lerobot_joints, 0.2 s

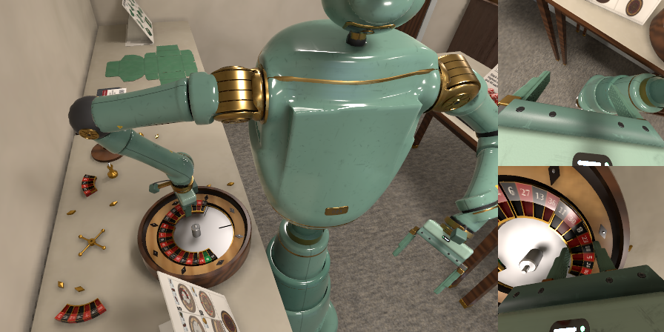R joints -46 81 -62 121 148 49 -24, -109 -395 910, -11 -4 -99, -92 -36 12, 45. L joints -18 58 -20 132 72 -55 -13, 267 194 1026, 27 -58 -77, -90 -43 0, 110. Torso joints 529. Base. Camera 600 -306 1754, -72 13 -68, 15 99 3
{"right_j1.pos": -45.9, "right_j2.pos": 80.8, "right_j3.pos": -61.7, "right_j4.pos": 121.2, "right_j5.pos": 148.0, "right_j6.pos": 49.5, "right_j7.pos": -23.8, "right_grip.pos": 41, "left_j1.pos": -18.2, "left_j2.pos": 58.1, "left_j3.pos": -19.9, "left_j4.pos": 131.8, "left_j5.pos": 72.4, "left_j6.pos": -55.3, "left_j7.pos": -12.9, "left_grip.pos": 100, "t1.pos": 529.0, "forward.pos": 0.0, "left.pos": 0.0, "turn_left.pos": 0.0}

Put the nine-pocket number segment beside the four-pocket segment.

{"right_j1.pos": -45.2, "right_j2.pos": 79.6, "right_j3.pos": -61.6, "right_j4.pos": 119.7, "right_j5.pos": 149.0, "right_j6.pos": 48.7, "right_j7.pos": -24.6, "right_grip.pos": 32, "left_j1.pos": -18.2, "left_j2.pos": 58.1, "left_j3.pos": -19.9, "left_j4.pos": 131.8, "left_j5.pos": 72.4, "left_j6.pos": -55.3, "left_j7.pos": -12.9, "left_grip.pos": 100, "t1.pos": 529.0, "forward.pos": 0.0, "left.pos": 0.0, "turn_left.pos": 0.0}
